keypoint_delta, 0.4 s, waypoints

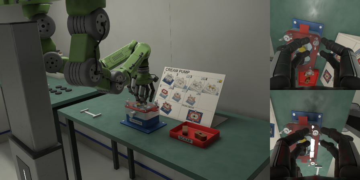R 22 444 1294, 0 100 0, -66 0 -75, 24, tips 18 -20 147, 18 20 146, -18 20 146, -18 -20 147. L -19 445 1455, -1 100 0, 62 1 79, 24, tips 19 20 146, 18 -20 146, -18 -20 147, -18 20 147. Base. Camera 1465, -2 29 96, 100 7 0

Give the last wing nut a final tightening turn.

R499502499487499513514499487t500500500i500500500m500500500r500499500 L501501501497500498505500503t500500500i500499500m500500500r500500500 B500500500
